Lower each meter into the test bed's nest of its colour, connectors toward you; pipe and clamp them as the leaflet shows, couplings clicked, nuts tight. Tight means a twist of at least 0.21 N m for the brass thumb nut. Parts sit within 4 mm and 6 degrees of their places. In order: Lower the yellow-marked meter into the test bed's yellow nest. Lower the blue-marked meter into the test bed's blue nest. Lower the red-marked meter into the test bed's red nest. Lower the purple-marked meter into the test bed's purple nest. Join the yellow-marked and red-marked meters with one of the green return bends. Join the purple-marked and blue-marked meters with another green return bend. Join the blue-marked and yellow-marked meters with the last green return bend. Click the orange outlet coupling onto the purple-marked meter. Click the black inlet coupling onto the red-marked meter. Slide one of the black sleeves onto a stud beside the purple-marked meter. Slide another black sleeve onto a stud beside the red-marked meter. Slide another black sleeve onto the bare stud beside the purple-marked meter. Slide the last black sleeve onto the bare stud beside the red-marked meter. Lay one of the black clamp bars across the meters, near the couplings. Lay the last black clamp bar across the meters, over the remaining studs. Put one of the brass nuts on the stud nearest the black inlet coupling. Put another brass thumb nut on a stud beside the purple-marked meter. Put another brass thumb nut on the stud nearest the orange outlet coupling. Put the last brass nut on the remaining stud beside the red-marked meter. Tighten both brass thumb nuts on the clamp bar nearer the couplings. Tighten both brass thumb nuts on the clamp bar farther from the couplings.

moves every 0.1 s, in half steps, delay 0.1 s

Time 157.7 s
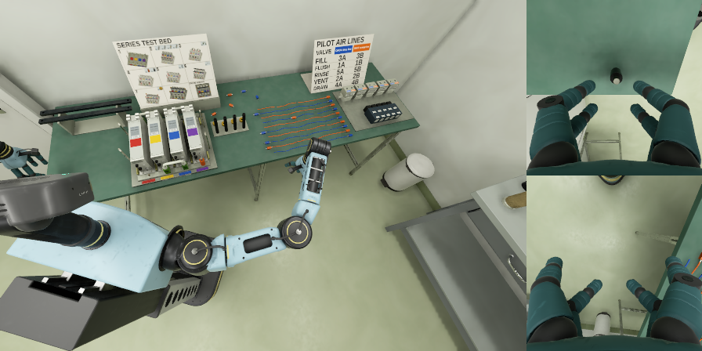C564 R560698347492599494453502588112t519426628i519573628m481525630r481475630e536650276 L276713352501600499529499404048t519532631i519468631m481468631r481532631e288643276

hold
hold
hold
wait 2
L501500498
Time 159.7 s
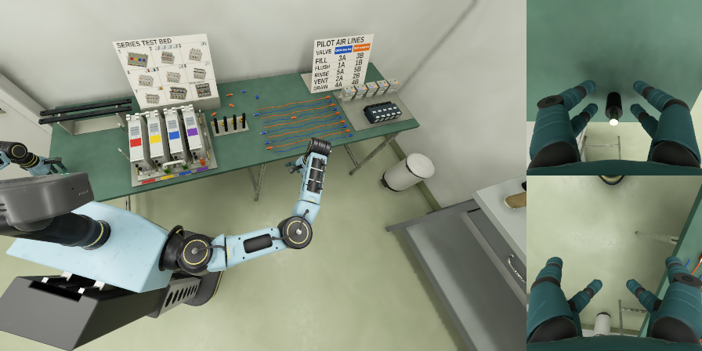C564 R560698347492599494453502588112t519426628i519573628m481525630r481475630e536649276 L283729353500600499529499404048t519532631i519468631m481468631r481532631e287645280

hold
Lm500508500r500492500
Lm500510501r500490501
Lm500518496r500482496
Lm500518495r500482495
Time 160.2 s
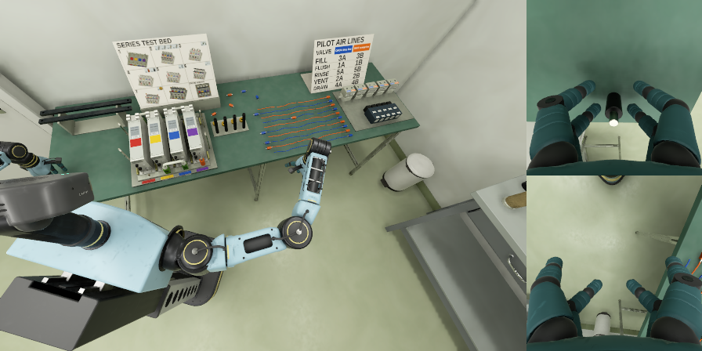C564 R560698347492599494453502588112t519426628i519573628m481525630r481475630e536649276 L283729353500600499529499404048t519532631i519468631m481475632r481525631e287645281

Lm500518494r500483494
Lm500517493r500483493
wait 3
L510470499500504500500
L525444499500512500500
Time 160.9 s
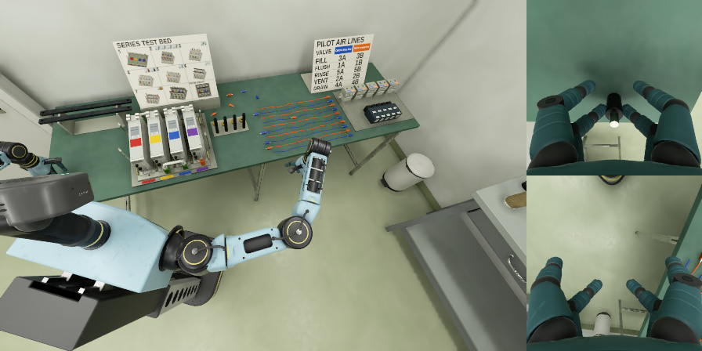C564 R560698347492599494453502588112t519426628i519573628m481525630r481475630e536649276 L283728353500600499529499404048t519532631i519468631m481483629r481518629e287645280

L560430499500528500500
L593436498499542498500e502496487
L620446498499554498500e501500496
L634454501499560498500e498504509
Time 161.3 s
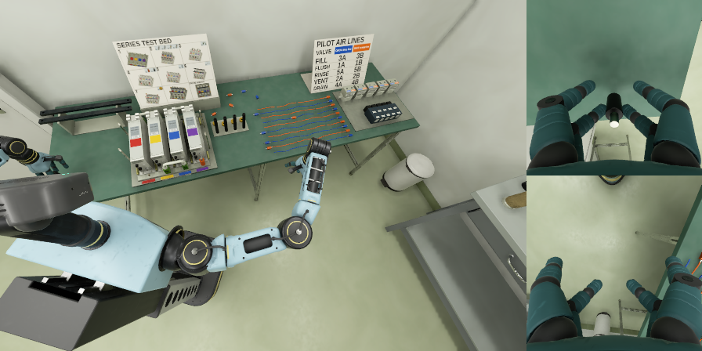C564 R560698347492599494453502588112t519426628i519573628m481525630r481475630e536650276 L295718353500600499511499401048t519532631i519468631m481483629r481518629e288644278

L637456500500564500500
L639456499500564500500
L641456498498566499500
L641458498498564499500
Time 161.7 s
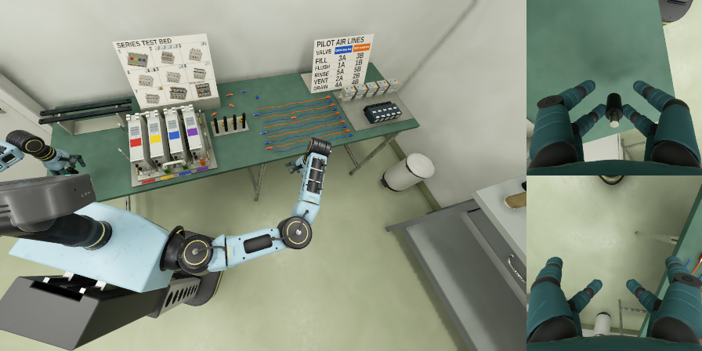C564 R560698347492599494453502588112t519426628i519573628m481525630r481475630e536650276 L314712353500600500482500402048t519532631i519468631m481483629r481518629e287644280

L643458498499564498500
L641458498499564498500
L643458498499564498500
L641458498499564498500
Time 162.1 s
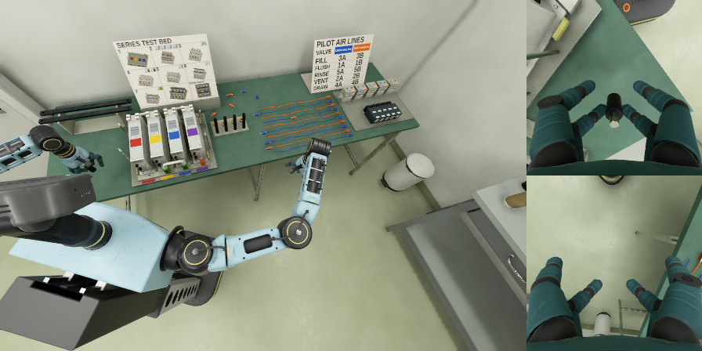C564 R560698347492599494453502588112t519426628i519573628m481525630r481475630e536650276 L339705353499600499446499416048t519532631i519468631m481483629r481518629e287646295

L641458498499564498500
L641460498499564498500e543514646
Re502492499 L641462498499564498500e558508650
L639470499499564498500e573502650
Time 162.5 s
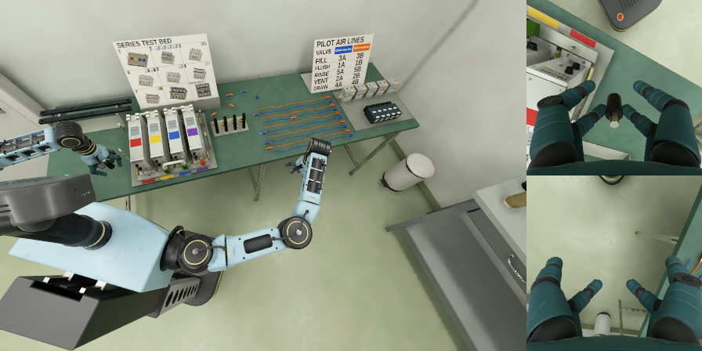C564 R560698347492599494453502588112t519426628i519573628m481525630r481475630e536650276 L362699352499600499421498438048t519532631i519468631m481483629r481518629e292648317

L631492499499562498500
L618520499501556498500
L587556498501542498500
L555584496501526498500
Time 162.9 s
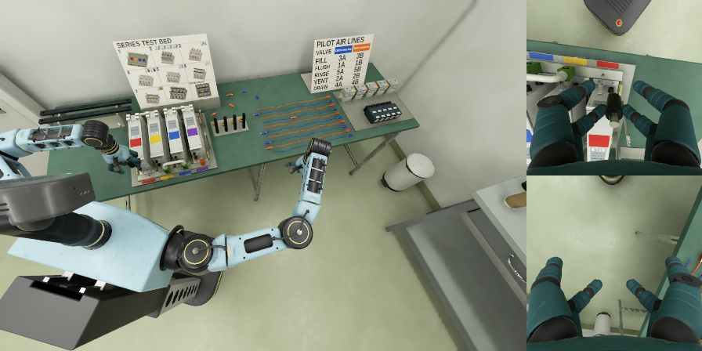C564 R560699347492599494453502588112t519426628i519573628m481525630r481475630e536650276 L379699352499600499407498463048t519532631i519468631m481483629r481518629e302649333

L526598497
L509594495
L501568496
hold
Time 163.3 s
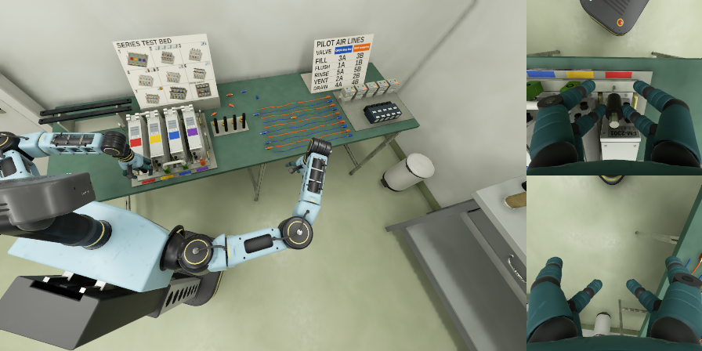C564 R560698347492599494453502588112t519426628i519573628m481525630r481475630e536650276 L384713352499600499405499470048t519532631i519468631m481483629r481517629e307654339

L498516499
hold
hold
hold
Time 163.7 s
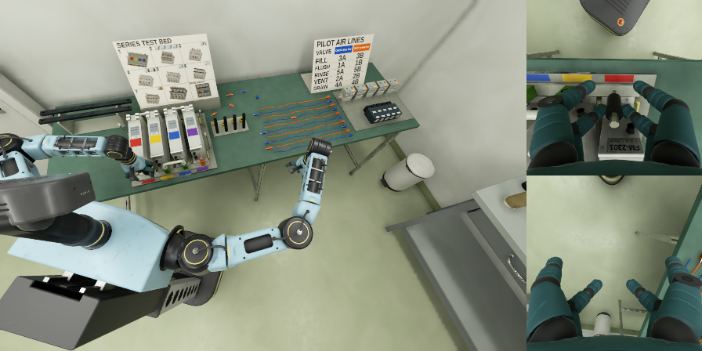C564 R560698347492599494453502588112t519426628i519573628m481525630r481475630e536650276 L384716352500600499405499470048t519532631i519468631m481483629r481517629e307656339

hold
hold
L498498499
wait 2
L498512499
L498526501
L498536499500502500500
L498538499
